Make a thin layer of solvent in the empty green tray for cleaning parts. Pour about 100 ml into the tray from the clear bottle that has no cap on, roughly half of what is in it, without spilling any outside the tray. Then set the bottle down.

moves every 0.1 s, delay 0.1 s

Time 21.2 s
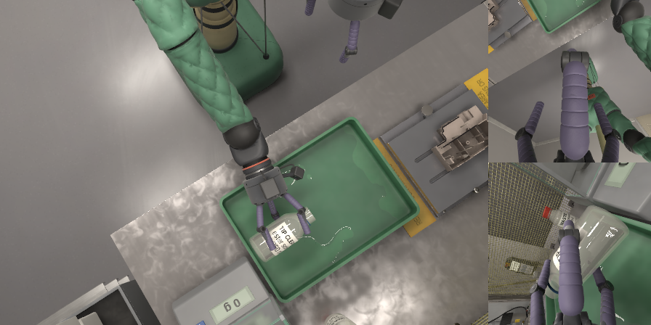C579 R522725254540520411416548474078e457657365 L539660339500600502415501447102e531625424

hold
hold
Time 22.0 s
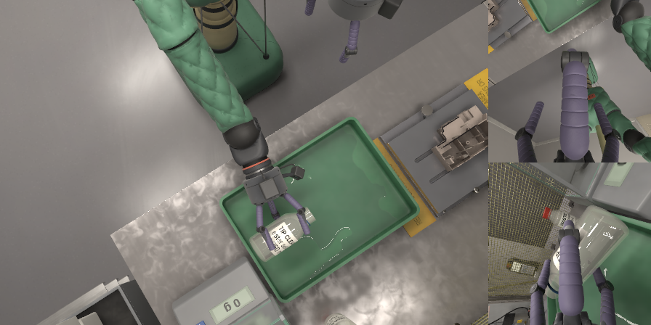C579 R522725254540520410418551475078e457657365 L539660339500600502415501447102e531625424

R496484500511506476500
R493484500512507472500
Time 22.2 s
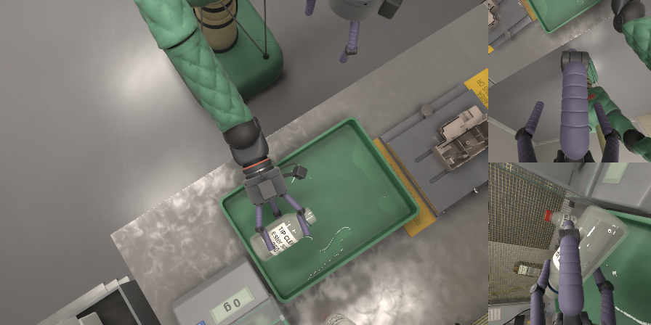C579 R522723254539520410422559479078e457656365 L539660339500600502415501447102e531625424

R488484499513508470500
R484484498513508470500
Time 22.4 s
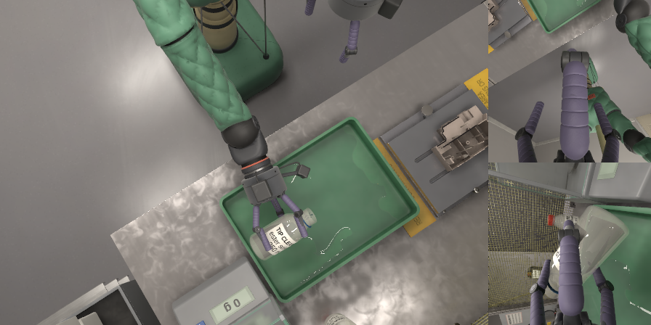C579 R521721253539520410432572487078e456654365 L539660339500600502415501447102e531625424

R480486497513508470500
R478487495512509470500
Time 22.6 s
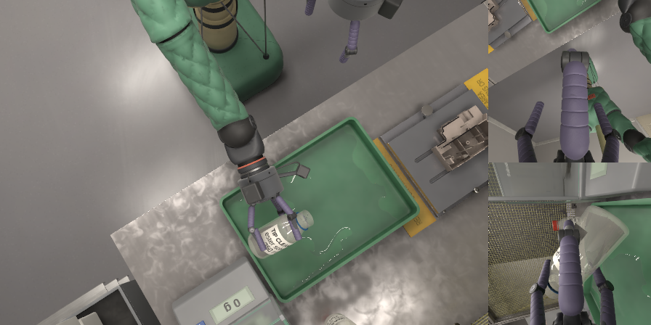C579 R518719253538521410446584496078e454652366 L539660339500600502415501447102e531625424

R474489494512510470500
R471488494512510470500
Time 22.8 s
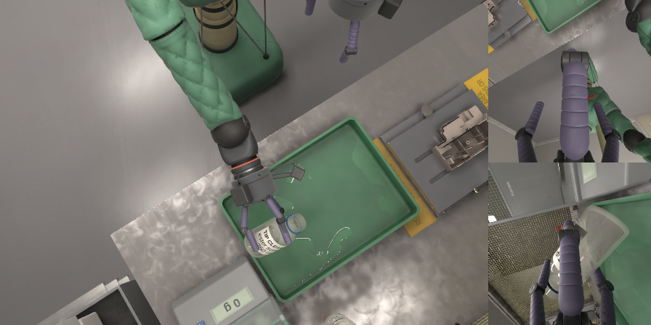C579 R515717252538521410463593506078e452651366 L539660339500600502415501447102e531625424

R465488493511511470500
R459488491511513471500
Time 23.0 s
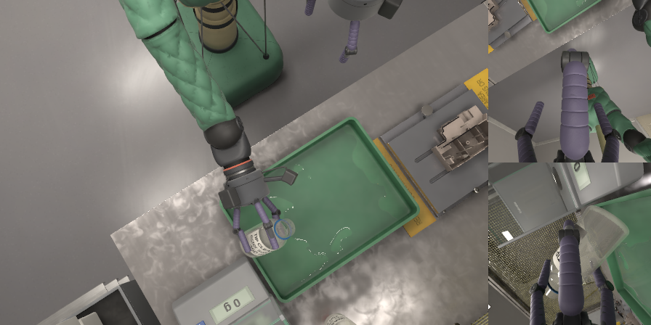C579 R510716251536521409481597514078e450650366 L539660339500600502415501447102e531625424

R449489489509515473500
R439491488508516476500
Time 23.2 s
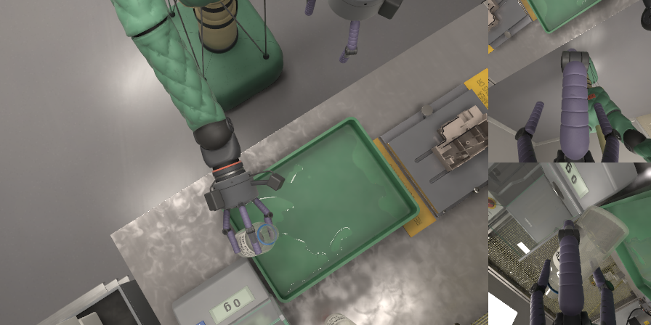C579 R503714249533521408500598522078e447648367 L539660339500600502415501447102e532625424

R433493487505515481500
R432495485503515486500
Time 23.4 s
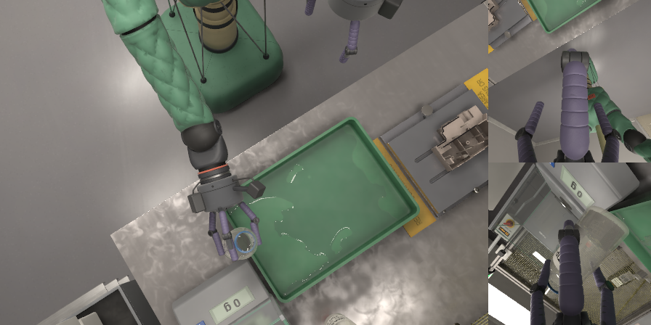C579 R494713247528521406517595526078e443647367 L539660339500600502415501447102e532625424

R433496483501514492500
R435500483501513496500
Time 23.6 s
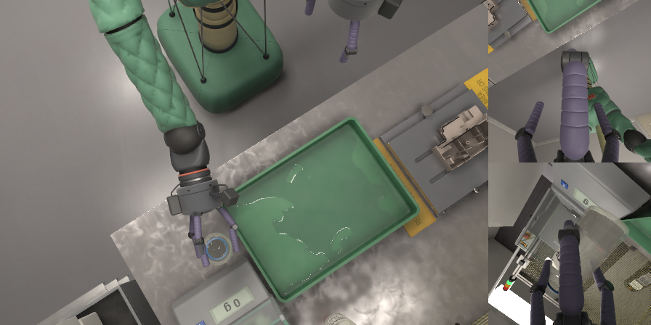C579 R482713244521521405528592527078e439646367 L539660339500600502415501447102e532625424

R437506485500510498500
R442514488500508499500
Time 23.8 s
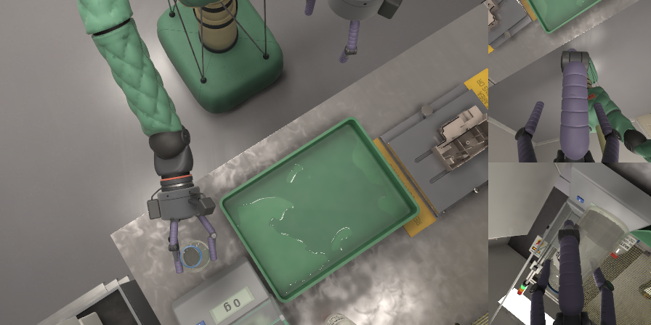C579 R468713240513521403534591524078e434647366 L539660339500600502415501447102e532625424

R452523491500506500500
R464530494500505500500
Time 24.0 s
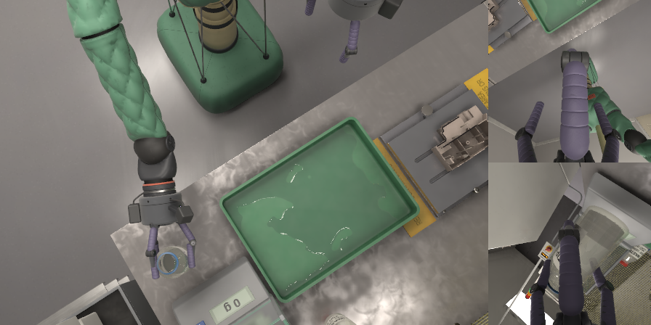C579 R460715238510521403535591523078e432649366 L539660339500600502415501447102e532625424

R479533498
R489532500
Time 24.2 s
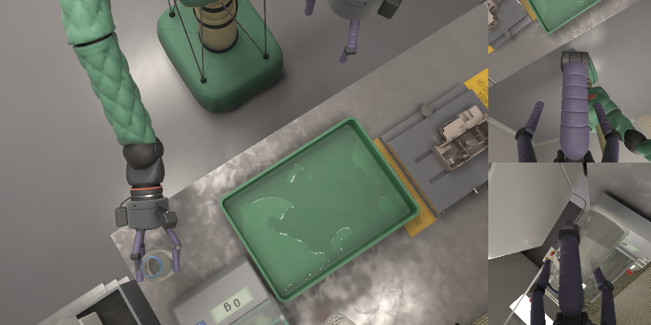C579 R453720237507521403536591522078e430652364 L539660339500600502415501447102e532625424

R496527501
R499521501
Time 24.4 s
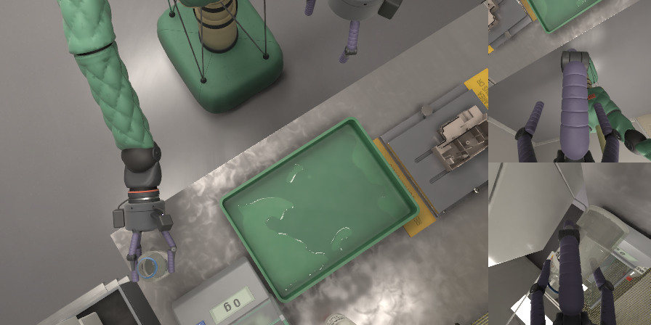C579 R450726236506521402536591522078e429657363 L539660339500600502415501447102e532625424

R500514502
R499509502
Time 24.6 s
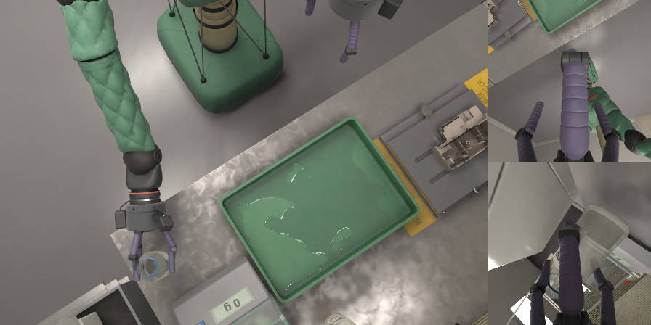C579 R450732236505521402536591522078e429661361 L539660339500600502415501447102e532625424

R499503502
hold
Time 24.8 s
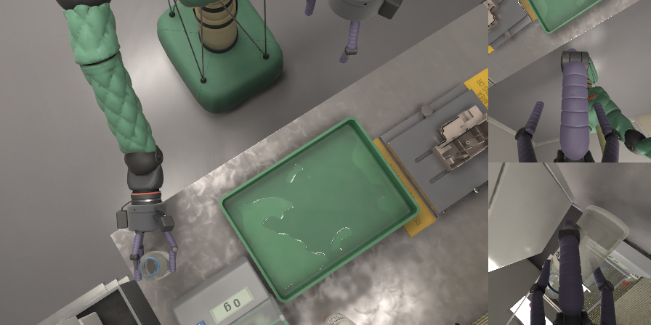C579 R450733236505521402536591521078e429662361 L539660339500600502415501447102e532625424

hold
hold
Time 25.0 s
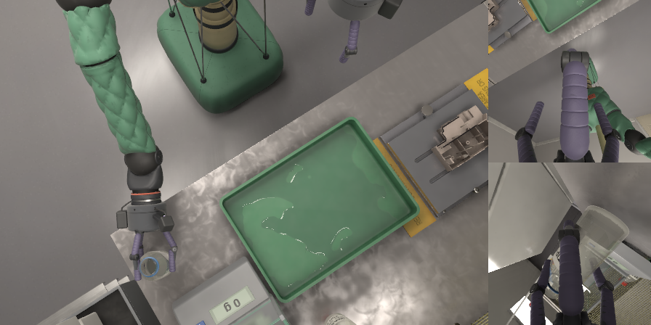C579 R449734236505521402536591522078e429662361 L539660339500600502415501447102e532625424

hold
hold
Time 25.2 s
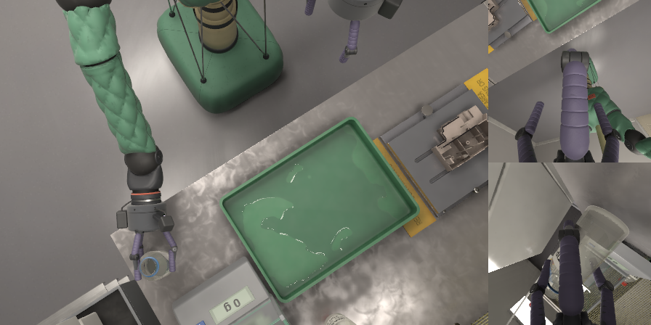C579 R449734236505521402536591522078e429662361 L539660339500600502415501447102e532625424

R501498502
hold
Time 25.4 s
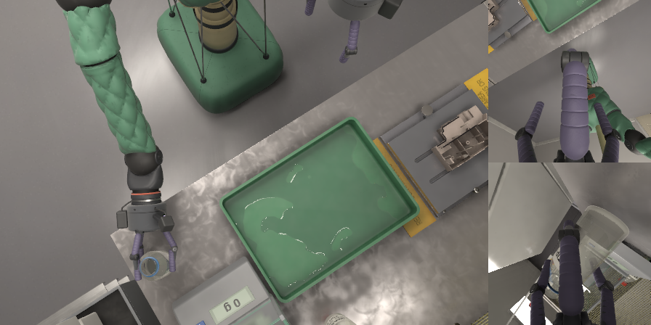C579 R449734236505521402536591522078e429662361 L539660339500600502415501447102e532625424

hold
R501498501500500500521
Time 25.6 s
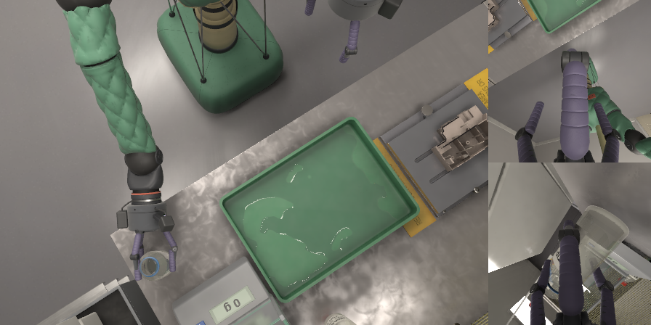C579 R450734236505521402536591522078e429662361 L539660339500600502415501447102e532625424

hold
hold
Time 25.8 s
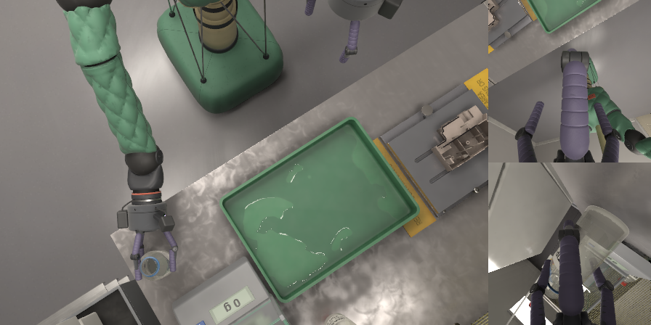C579 R450734236505521402536591522078e429662361 L539660339500600502415501447102e532625424

R500497502
hold
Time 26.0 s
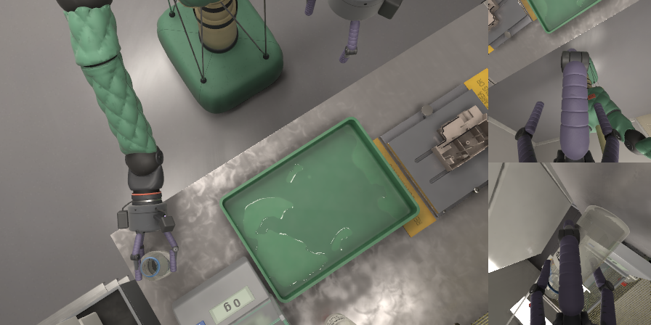C579 R450734236505521402536591522083e430663361 L539660339500600502415501447102e532625424

hold
R500498503
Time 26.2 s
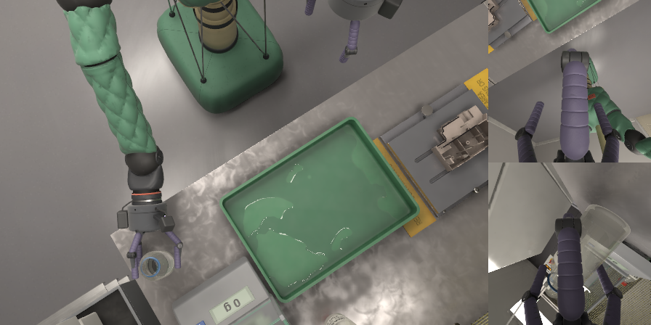C579 R450734236505521402536591522099e429662361 L539660339500600502415501447102e532625424

R499498506
R498496512
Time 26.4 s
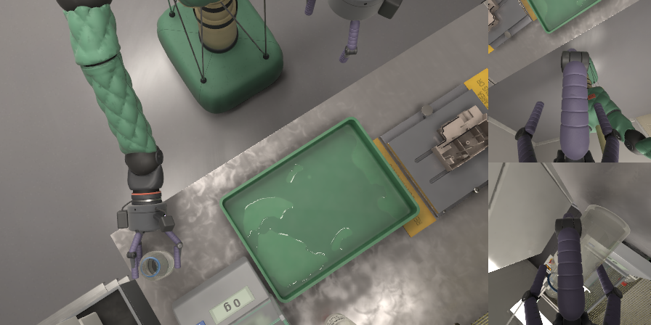C579 R450734236505521402536591522099e429662361 L539660339500600502415501447102e532625424

R497494520
R496490528
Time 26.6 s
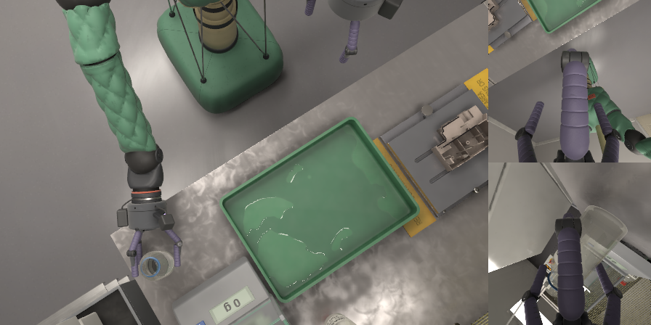C579 R449734238506521402536591522099e429661361 L539660339500600502415501447102e532625424

R496488537
R496484543
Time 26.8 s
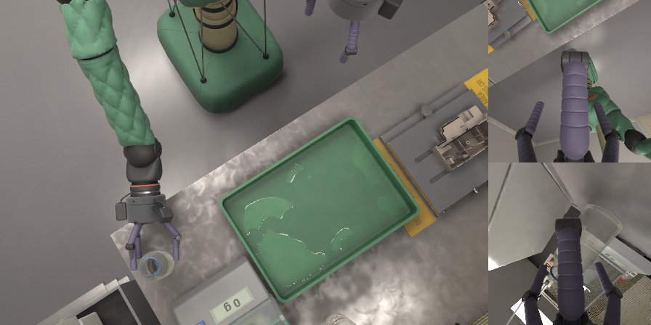C579 R449733242505521402536591522099e428658363 L539660339500600502415501447102e532625424

R497481549
R498479549
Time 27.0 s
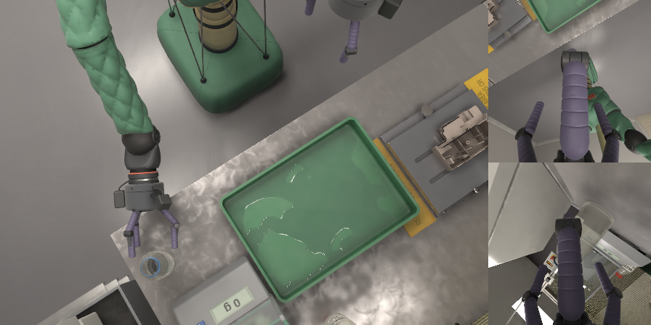C579 R448731249506521402536591522099e426653367 L539660339500600502415501447102e532625424

R499477546
R499479537
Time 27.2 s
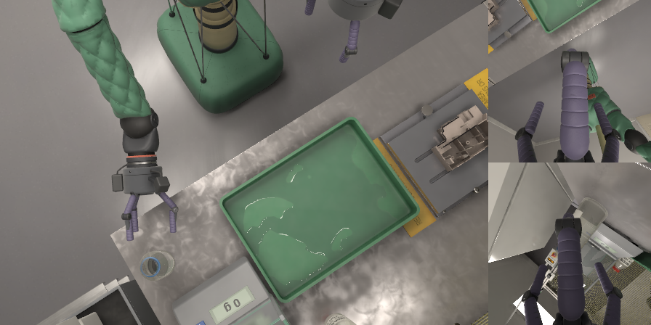C579 R447728257505521402536591522099e424647371 L539660339500600502415501447102e532625424

R499484526
R499489516
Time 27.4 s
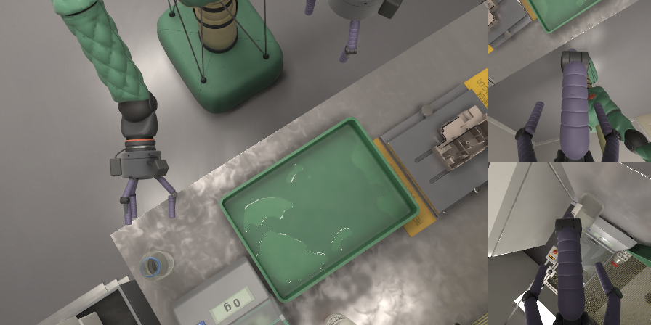C579 R447724264505521402536591522099e423641376 L539660339500600502415501447102e532625424

hold
hold
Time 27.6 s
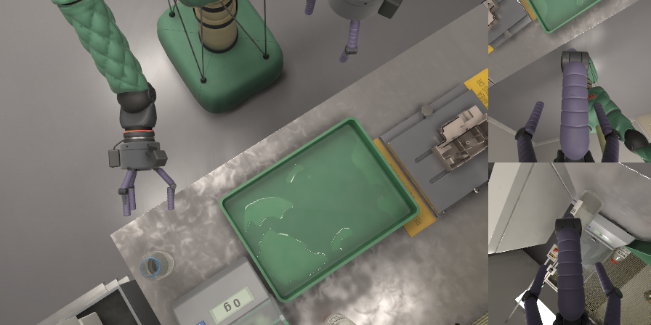C579 R447722268505521402536591522099e423639378 L539660339500600502415501447102e532625423

hold
hold
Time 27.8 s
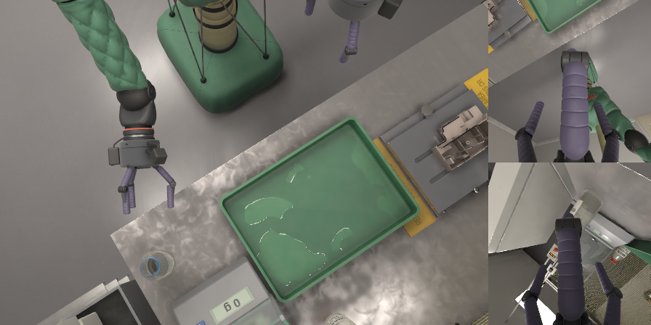C579 R447722268505521402536591522099e423639378 L539660339500600502415501447102e532625423

hold
hold
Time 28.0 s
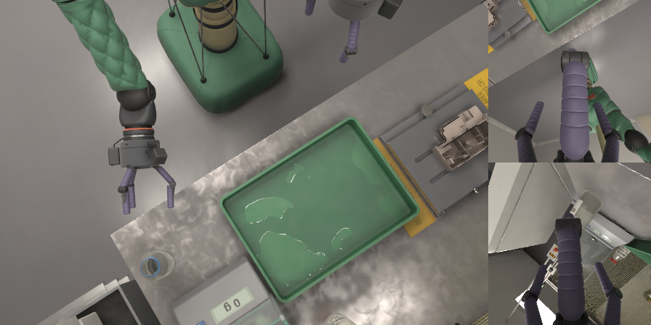C579 R447722268505521402536591522099e423639378 L539660339500600502415501447102e532625424

hold
hold
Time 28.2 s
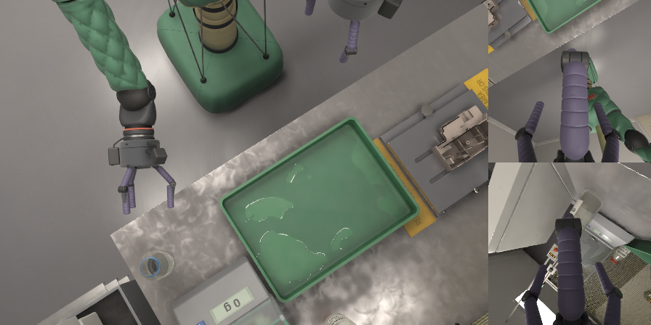C579 R447722268505521402536591522099e423639378 L539660339500600502415501447102e532625424

hold
hold
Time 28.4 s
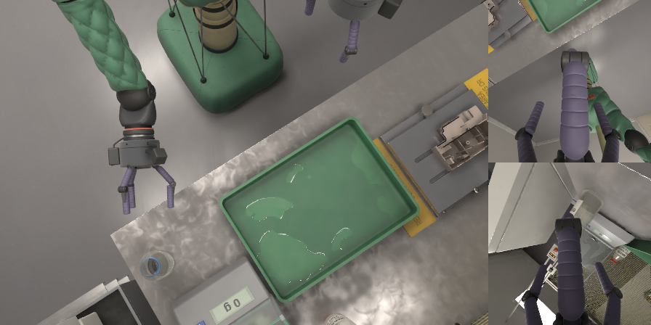C579 R447722268505521402536591522099e423639378 L539660339500600502415501447102e532625424

hold
hold
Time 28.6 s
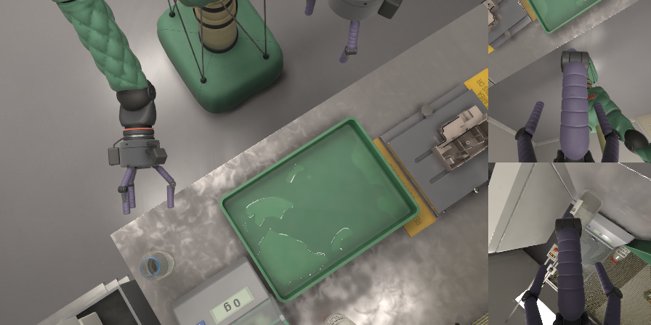C579 R447722268505521402536591522099e423639378 L539660339500600502415501447102e532625424

hold
hold
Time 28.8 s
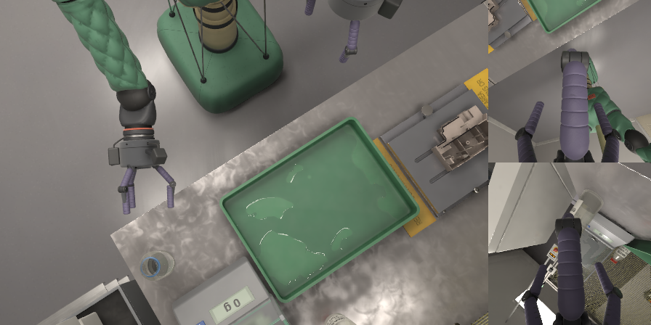C579 R447722268505521402536591522099e423639378 L539660339500600502415501447102e532625424

hold
hold
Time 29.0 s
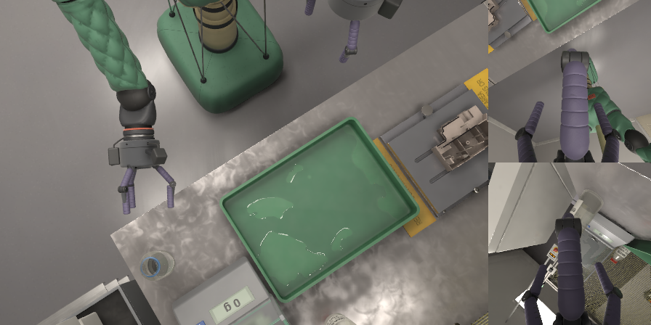C579 R447722268505521402536591522099e423639378 L539660339500600502415501447102e532625424

done
